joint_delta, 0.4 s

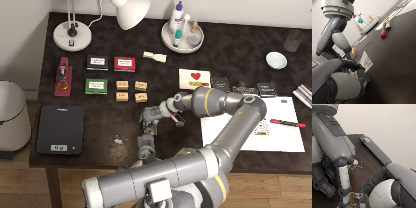R joints 99 87 -111 100 -31 30 89, 526 -376 784, 12 16 -98, 59 78 20, 0, tips 12 31 105, 17 42 105, 2 41 106, -11 38 103, -23 40 92. L joints 63 -14 -90 78 -9 -55 60, 475 -342 749, 24 -25 -94, -65 67 -35, 0, tips 27 -65 80, 24 -92 102, 5 -33 54, -8 -32 50, -18 -32 46. Torso joints 167. Camera -20 426 2360, 31 -48 -82, -72 -68 12

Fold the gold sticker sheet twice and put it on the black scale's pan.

R485492504487566501438500t502515495i499491497m501496498r500500500l500501500 L501499500496505498497500t500500500i500505502m499500500r500500500l500501501
